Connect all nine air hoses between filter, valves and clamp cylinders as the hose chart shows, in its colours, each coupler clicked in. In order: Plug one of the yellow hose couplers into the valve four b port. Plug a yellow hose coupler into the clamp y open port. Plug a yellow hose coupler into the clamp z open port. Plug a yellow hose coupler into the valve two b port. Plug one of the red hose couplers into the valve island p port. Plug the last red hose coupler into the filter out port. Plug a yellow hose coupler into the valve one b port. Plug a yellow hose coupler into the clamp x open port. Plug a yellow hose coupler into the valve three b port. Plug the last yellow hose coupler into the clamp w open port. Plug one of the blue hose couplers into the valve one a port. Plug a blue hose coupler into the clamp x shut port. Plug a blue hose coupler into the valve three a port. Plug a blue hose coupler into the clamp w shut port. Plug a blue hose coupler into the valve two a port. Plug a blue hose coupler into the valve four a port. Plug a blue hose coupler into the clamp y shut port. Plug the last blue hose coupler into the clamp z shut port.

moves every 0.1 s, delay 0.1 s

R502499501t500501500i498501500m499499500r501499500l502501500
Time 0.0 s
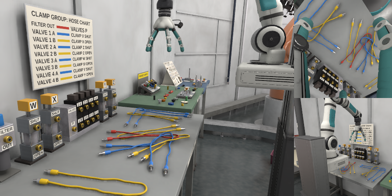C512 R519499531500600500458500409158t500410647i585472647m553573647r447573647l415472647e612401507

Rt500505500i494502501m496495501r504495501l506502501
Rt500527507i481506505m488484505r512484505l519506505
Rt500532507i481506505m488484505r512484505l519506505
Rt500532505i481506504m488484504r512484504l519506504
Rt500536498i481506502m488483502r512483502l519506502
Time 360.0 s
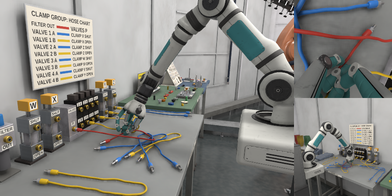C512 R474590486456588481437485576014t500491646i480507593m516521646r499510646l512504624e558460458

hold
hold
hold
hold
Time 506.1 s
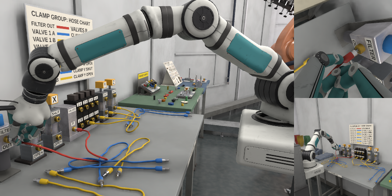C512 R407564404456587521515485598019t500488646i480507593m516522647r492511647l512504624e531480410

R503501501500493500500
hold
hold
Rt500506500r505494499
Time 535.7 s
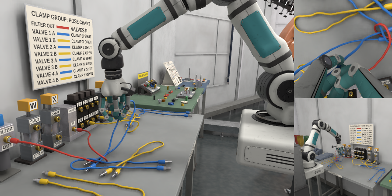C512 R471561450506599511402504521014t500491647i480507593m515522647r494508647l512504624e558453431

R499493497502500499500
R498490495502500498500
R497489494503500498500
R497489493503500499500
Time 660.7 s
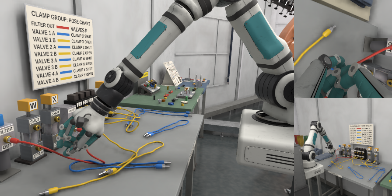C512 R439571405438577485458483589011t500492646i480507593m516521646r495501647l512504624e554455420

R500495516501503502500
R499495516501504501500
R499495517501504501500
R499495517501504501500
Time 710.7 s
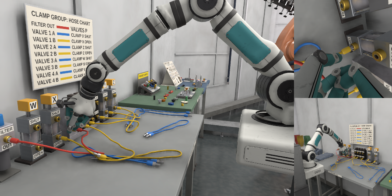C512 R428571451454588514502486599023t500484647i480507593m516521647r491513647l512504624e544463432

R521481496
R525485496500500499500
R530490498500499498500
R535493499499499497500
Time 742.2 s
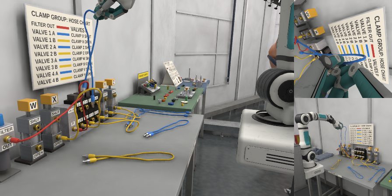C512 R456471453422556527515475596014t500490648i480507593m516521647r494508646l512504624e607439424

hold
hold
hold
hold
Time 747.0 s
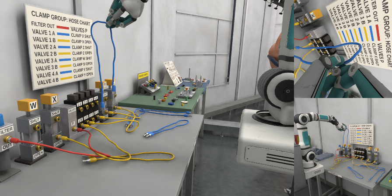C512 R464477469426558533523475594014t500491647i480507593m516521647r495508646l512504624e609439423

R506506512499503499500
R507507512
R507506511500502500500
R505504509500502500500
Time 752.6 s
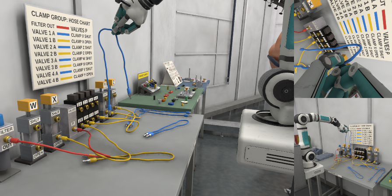C512 R468482477429560536527475593014t500491647i480507593m516521647r495508646l512504624e609439422

hold
hold
hold
hold
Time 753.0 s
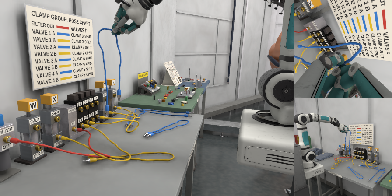C512 R468482477429560536527475593014t500491647i480507593m516521647r495508646l512504624e609439422

hold
hold
hold
hold
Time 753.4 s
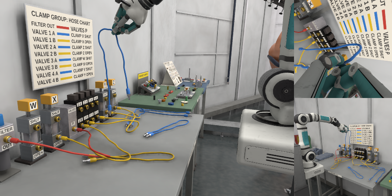C512 R468482477429560536527475593014t500491647i480507593m516521647r495508646l512504624e609439422

hold
hold
hold
hold
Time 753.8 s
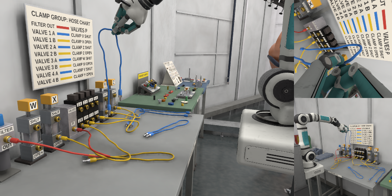C512 R468482477429560536527475593014t500491647i480507593m516521647r495508646l512504624e609439422

hold
hold
hold
hold
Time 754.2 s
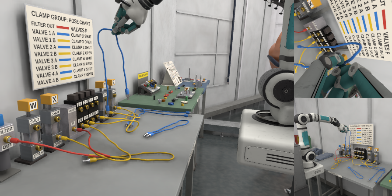C512 R468482477429560536527475593014t500491647i480507593m516521647r495508646l512504624e609439422

hold
hold
hold
hold
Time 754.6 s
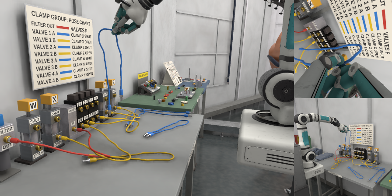C512 R468482477429560536527475593014t500491647i480507593m516521647r495508646l512504624e609439422

hold
hold
hold
hold
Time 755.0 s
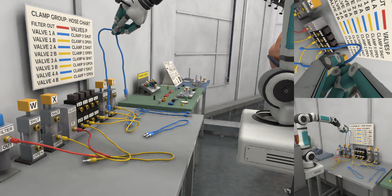C512 R468482477429560536527475593014t500491647i480507593m516521647r495508646l512504624e609439422

hold
hold
hold
hold
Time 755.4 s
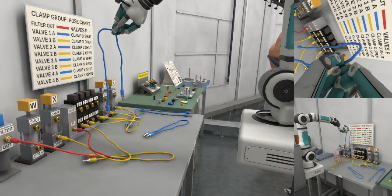C512 R468482477429560536527475593014t500491647i480507593m516521647r495508646l512504624e609439422

hold
hold
hold
hold
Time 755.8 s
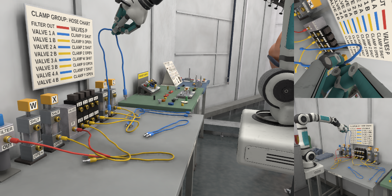C512 R468482477429560536527475593014t500491647i480507593m516521647r495508646l512504624e609439422

hold
hold
hold
hold
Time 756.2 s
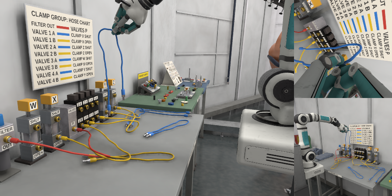C512 R468482477429560536527475593014t500491647i480507593m516521647r495508646l512504624e609439422

hold
hold
hold
hold
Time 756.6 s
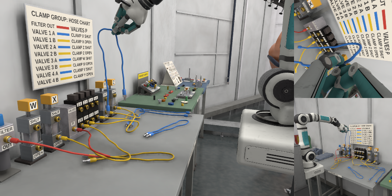C512 R468482477429560536527475593014t500491647i480507593m516521647r495508646l512504624e609439422

hold
hold
R501499499
R500498496500498500500
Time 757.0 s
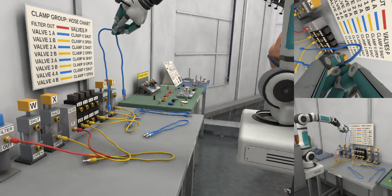C512 R468482477429560536527475593014t500491647i480507593m516521647r495508646l512504624e609439422

R499498491500496500500
R499498487500495500500
R499498482500493500500
R498497478499492500500
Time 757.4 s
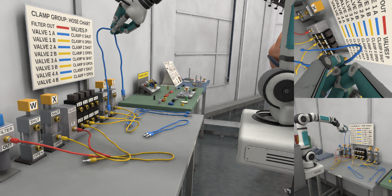C512 R467482472427560532521475595014t500491647i480507593m516521647r495508646l512504624e610439422

R496497474499491500500
R495497472500489500500
R496497472500489500500
R496497471499489500500
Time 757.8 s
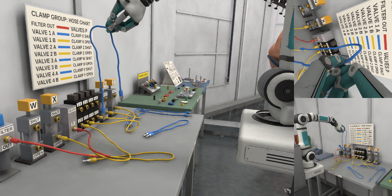C512 R464481459423561521506475597014t500491647i480507593m516521647r495508646l512504624e611440422

R496497471499489500500
R496497471500489500500
R496498472500489499500
R495499474500488499500
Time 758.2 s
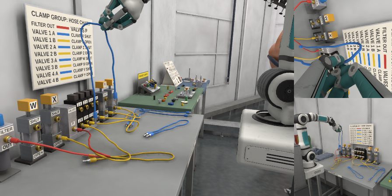C512 R462480446421561508491475596014t500491647i480507593m516521647r495508646l512504624e611440423

R495500475500488500500
R495500475500488499500
R494501476500487499500
R493503478500487499500
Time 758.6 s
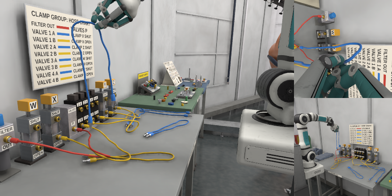C512 R459481434422562494473475593014t500491647i480507593m516521647r495508646l512504624e608439424

R493503480500487498500
R493502480500487498500
R494502479500486499500
R494504479500486499500
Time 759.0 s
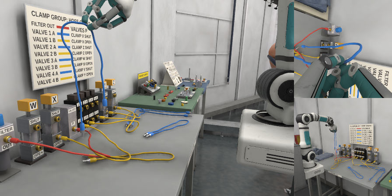C512 R455482423427565479454475585014t500491647i480507593m516521647r495508646l512504624e602439424

R493503479500487498500
R493504480500487498500
R494504481500487499500
R494505482500487499500
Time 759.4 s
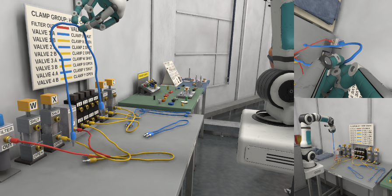C512 R452485414434567465437476574014t500491647i480507593m516521647r495508646l512504624e594440425

R495507484501488498500
R496510487501489498500
R497513490501490499500
R497516492501490499500
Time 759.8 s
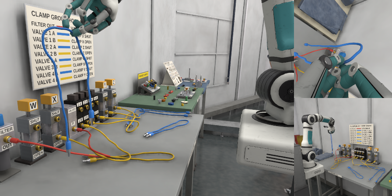C512 R449489406443569456425477562014t500491647i480507593m516521647r495508646l512504624e586441426

R498518494501491498500
R498520496502492498500
R499520496502492499500
R500519496501492499500
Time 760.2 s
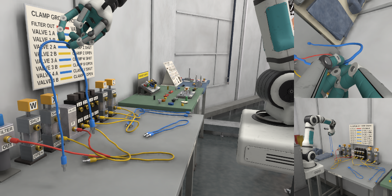C512 R448498403451572450416478550014t500491647i480507593m516521647r495508646l512504624e579443426

R502519497501493498500
R503518497502494498500
R506518496502495499500
R508518495502496499500
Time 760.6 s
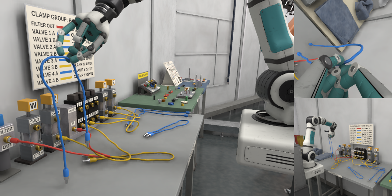C512 R448507401458574447411479541014t500491647i480507593m516521647r495508646l512504624e575444426

R510517495502497499500
R511517496501497499500
R513516495501497499500
R513516495502498498500
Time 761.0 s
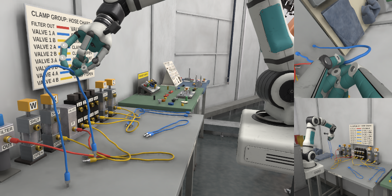C512 R451514399462576447409479536014t500491647i480507593m516521647r495508646l512504624e575444426

R514516495502498498500
R514517495
R514517495501499499500
R514517495502498498500
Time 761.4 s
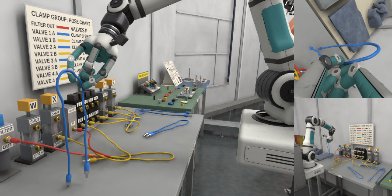C512 R457523396465578448408481533014t500491647i480507593m516521647r495508646l512504624e577444425

R515518495
R516519494501499498500
R516519494501499497500
R516519494501499497500
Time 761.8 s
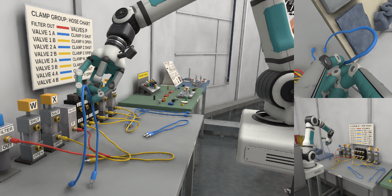C512 R464532394469580449406483531014t500491647i480507593m516521647r495508646l512504624e578443424

R517519494500499498500
R517519494500499498500
R517519494501499497500
R516519494501499497500
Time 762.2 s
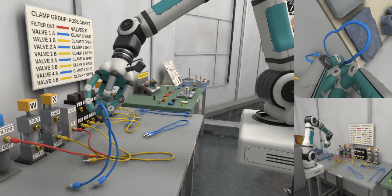C512 R470541391473581449405487529014t500491647i480507593m516521647r495508646l512504624e578443424

R516519494501499497500
R516520494501499497500
R516519494500499498500
R517519494500499498500
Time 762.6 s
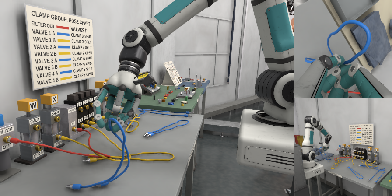C512 R477550388477583450404490528014t500491647i480507593m516521647r495508646l512504624e578443423

R518520494501499497500
R517520494501499497500
R516519494501499497500
R516519494501499497500
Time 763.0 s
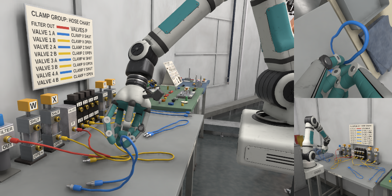C512 R484559385481585450404494526014t500491647i480507593m516521647r495508646l512504624e576444422

R515519495
R514519495500500498500
R512519496501499497500
R511519497
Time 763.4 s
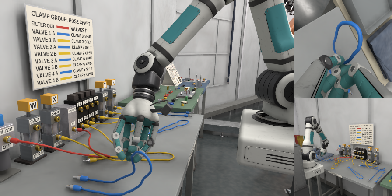C512 R490568382485586451403497525014t500491647i480507593m516521647r495508646l512504624e573445421

R508518497501500498500
R508517498501500498500
R507518498501500498500
R507518498501500498500
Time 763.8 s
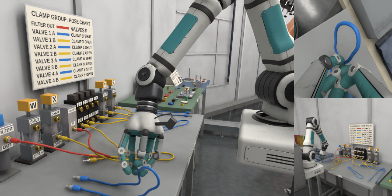C512 R494577381488587452403500525014t500491647i480507593m516521647r495508646l512504624e568447419

R506517498501499498500
R505515498501499499500
R504511499501500499500
R504509500
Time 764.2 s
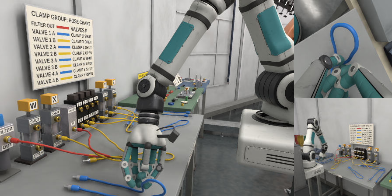C512 R496585379491588454403502524014t500490647i480507593m516521647r495508646l512504624e563449418

R504506500
R503503500
hold
hold
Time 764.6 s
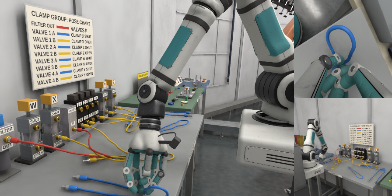C512 R497587379491588454403503524014t500490647i480507593m516521647r495508646l512504624e562450418

hold
hold
R500503501
R498506501
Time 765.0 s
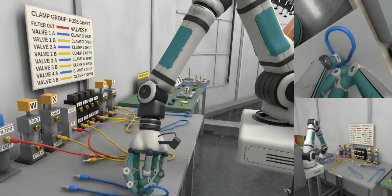C512 R496587379491588454403503524014t500490647i480507593m516521647r495508646l512504624e562450418

R497507502
R498506502
R500503502
R501501501
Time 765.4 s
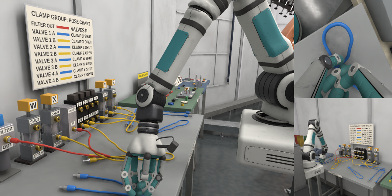C512 R495591380491588454403503524013t500491647i480507593m516521647r496508646l512504624e559452418

hold
hold
hold
Rt500491501r494505501
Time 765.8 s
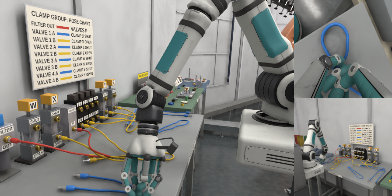C512 R495591380491588454403503524013t500491647i480507593m516521647r497508646l512504624e559452418

hold
Rt500494500
Rt500501497
Rt500503497
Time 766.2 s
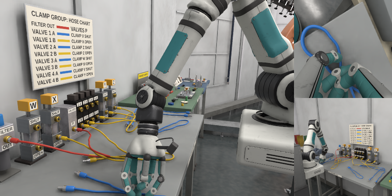C512 R495591380491588454403503524022t500484647i480507593m516521647r492512646l512504624e559452418

Rr499501500
hold
Rt500499501
hold
Rt500498501
Rt500499501
hold
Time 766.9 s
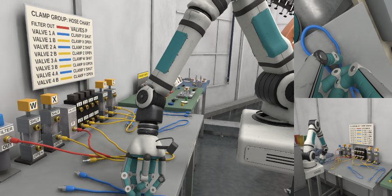C512 R495591380491588454403503524022t500485646i480507593m516521647r491513646l512504624e559452418

R501498501
R501496501t500499500
R501494501
R502490501
R502486502
